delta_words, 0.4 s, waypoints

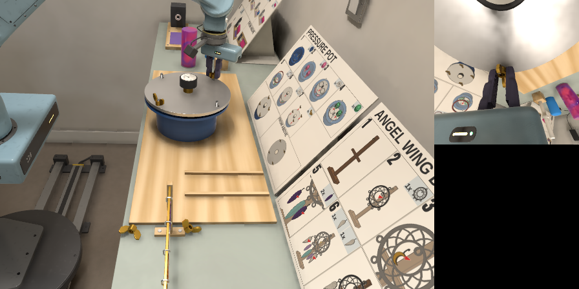R 17 408 872, 0 100 0, -90 0 43, 14. Base. Camera 549, 5 60 79, 100 -8 0

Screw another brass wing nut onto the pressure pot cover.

R down 4 cw 1 close 14 B500500500
